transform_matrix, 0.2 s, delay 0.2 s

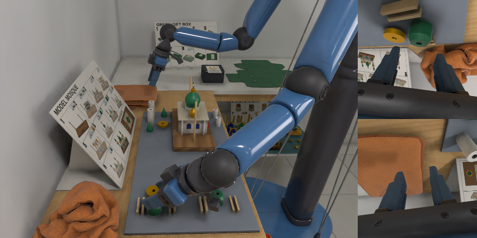R 624 -195 128, 34 6 -94, -17 98 0, 40. L 587 430 71, 61 -36 -70, 50 87 -1, 56. Base. Camera 556 904 574, -4 -86 -51, -100 4 2
right matrix: -0.926 -0.173 0.335 0.624 -0.162 0.985 0.059 -0.195 -0.340 0.001 -0.940 0.128; gripper: 0.040
left matrix: -0.612 0.500 0.612 0.587 0.349 0.866 -0.359 0.430 -0.710 -0.006 -0.704 0.071; gripper: 0.056
base: 0.000 0.000 0.000

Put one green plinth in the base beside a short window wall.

right matrix: -0.926 -0.173 0.335 0.624 -0.162 0.985 0.060 -0.196 -0.340 0.001 -0.940 0.128
left matrix: -0.613 0.501 0.610 0.586 0.356 0.865 -0.353 0.428 -0.705 0.001 -0.709 0.066
